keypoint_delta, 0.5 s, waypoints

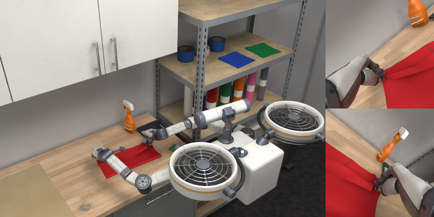R -94 1374 1691, -12 97 21, -50 -24 83, 0, tips 14 37 125, 24 47 124, 6 47 125, -10 43 56, -22 42 51. L -362 1372 1545, -15 95 27, 49 31 -81, 0, tips 14 -39 126, 24 -48 125, 6 -48 126, -10 -43 56, -22 -42 51. Camera 2326, 0 55 83, 100 0 0

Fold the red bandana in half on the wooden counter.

R495513509500499500500499500t504533485i495486494m499486491r500500500l500500500 L496512510497500501498500501t505465484i495514494m498515491r500500500l500500500
